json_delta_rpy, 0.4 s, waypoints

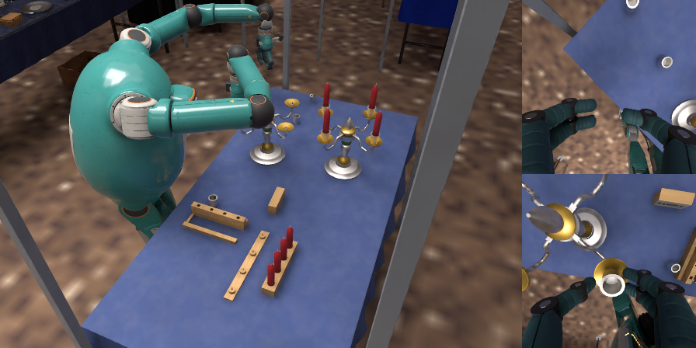R 350 10 988, 0 0 -100, -41 -91 0, 37, tips 0 -27 145, 12 27 147, -12 27 147. L 545 389 966, 0 0 -100, 12 -99 0, 30, tips 0 24 129, 12 -23 130, -12 -23 130. Base. Camera 98 -1309 1883, 18 73 -66, 97 -25 -2

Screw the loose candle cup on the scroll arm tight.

{"right": {"position": {"x": -3.3, "y": -1.3, "z": -0.1}, "rotation": {"roll": -0.1, "pitch": 0.0, "yaw": 51.0}, "thumb": {"thumb_x": 0.0, "thumb_y": 0.4, "thumb_z": 0.0}, "index": {"index_x": 0.0, "index_y": -0.1, "index_z": 0.0}, "middle": {"middle_x": 0.0, "middle_y": 0.1, "middle_z": -0.1}}, "left": {"position": {"x": -0.1, "y": 0.1, "z": -0.1}, "thumb": {"thumb_x": 0.0, "thumb_y": -0.2, "thumb_z": 0.0}, "index": {"index_x": 0.0, "index_y": 0.3, "index_z": -0.1}, "middle": {"middle_x": 0.0, "middle_y": 0.3, "middle_z": -0.1}}, "base": {"forward": 0.2, "left": 0.2, "turn_left": 0.0}}
